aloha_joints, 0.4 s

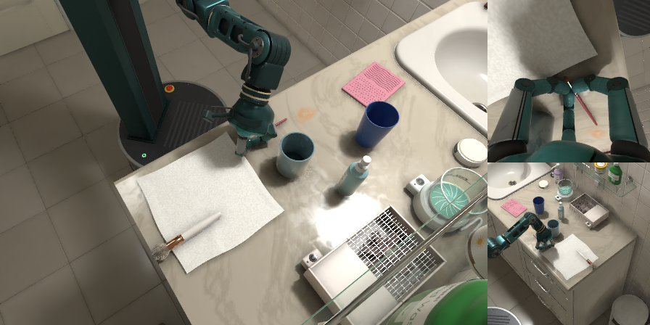R joints 44 32 73 -34 -84 -122, 403 -399 -2, 1 -1 -100, 25 97 0, 3, tips 0 -7 136, 12 7 136, -7 4 136. Torso joints 661. Camera 448 -810 670, -7 47 -88, 98 18 2
[0.770, 0.559, 1.276, -0.598, -1.458, -2.128, 0.02, 0.000, -0.007, 0.136, 0.012, 0.007, 0.136, -0.007, 0.004, 0.136, 0.661]

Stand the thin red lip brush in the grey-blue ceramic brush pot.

[0.748, 0.551, 1.383, -0.640, -1.482, -2.179, 0.00, 0.000, -0.003, 0.134, 0.006, 0.003, 0.133, -0.002, 0.000, 0.132, 0.661]
